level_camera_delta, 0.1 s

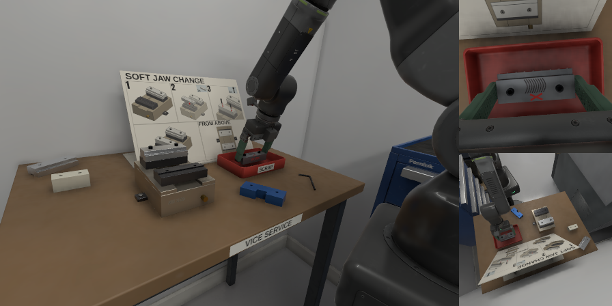R 90 224 694, -20 94 26, 79 0 62, 104. Camera 265, 2 31 95, 100 -7 0

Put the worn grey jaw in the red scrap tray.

R500515499500500500490
